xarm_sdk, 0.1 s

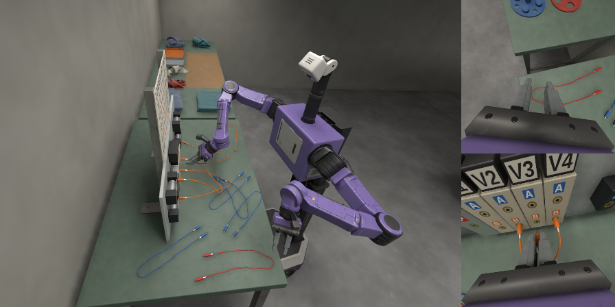R 584 -166 93, 73 -15 -67, -20 -98 0, 10. L 395 449 163, 30 44 -85, 82 -57 0, 28. Base. Camera 771 780 954, -31 -71 -64, -94 33 8
right.set_servo_cartesian([583.6, -165.9, 92.7, 179.9, -47.8, -11.4])
right.set_gripper_position(92)
left.set_servo_cartesian([395.3, 448.6, 163.1, -179.9, -32.0, 55.2])
left.set_gripper_position(253)
base.move(0.0, 0.0, 0.0)

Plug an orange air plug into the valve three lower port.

right.set_servo_cartesian([594.1, -168.5, 82.3, 180.3, -47.9, -11.8])
right.set_gripper_position(4)
left.set_servo_cartesian([394.8, 447.7, 163.7, -179.9, -32.1, 55.2])
